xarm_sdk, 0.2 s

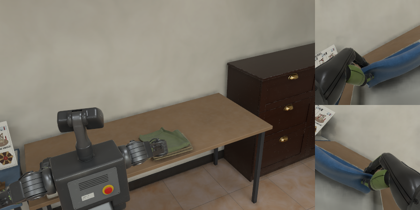R 519 -77 84, 56 25 -79, 81 4 59, 5, tips 16 33 126, 22 54 126, 4 53 126, -13 48 122, -28 49 109. L 523 132 83, 56 -26 -79, -81 6 -59, 5, tips 16 -33 125, 20 -55 127, 6 -53 127, -12 -47 121, -28 -49 109. Base. Camera -1027 110 1166, 82 -35 -45, -42 -90 -6
right.set_servo_cartesian([519.1, -76.6, 83.5, 143.1, -10.4, 100.4])
right.set_gripper_position(45)
right.move_thumb(15.6, 33.2, 125.6)
right.move_index(21.8, 53.8, 126.4)
right.move_middle(4.2, 52.8, 125.6)
right.move_ring(-12.9, 48.1, 121.7)
right.move_little(-28.0, 49.3, 109.4)
left.set_servo_cartesian([523.3, 131.8, 83.0, -143.3, -10.3, -101.6])
left.set_gripper_position(48)
left.move_thumb(16.1, -33.2, 125.1)
left.move_index(19.7, -54.7, 126.6)
left.move_middle(5.9, -52.5, 126.6)
left.move_ring(-12.1, -46.5, 120.9)
left.move_little(-28.0, -49.1, 109.3)
base.move(0.0, 0.0, 0.0)

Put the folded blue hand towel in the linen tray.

right.set_servo_cartesian([509.5, -75.9, 74.5, 143.0, -10.4, 100.4])
right.set_gripper_position(0)
right.move_thumb(19.7, 71.2, 108.2)
right.move_index(19.0, 33.0, 116.9)
right.move_middle(4.7, 42.8, 120.5)
right.move_ring(-12.7, 47.0, 121.3)
right.move_little(-27.9, 49.8, 109.4)
left.set_servo_cartesian([514.0, 131.4, 73.0, -143.2, -10.3, -101.6])
left.set_gripper_position(0)
left.move_thumb(19.5, -69.4, 108.6)
left.move_index(19.5, -32.7, 116.8)
left.move_middle(5.2, -40.4, 120.4)
left.move_ring(-11.7, -44.4, 119.8)
left.move_little(-27.9, -49.0, 109.3)
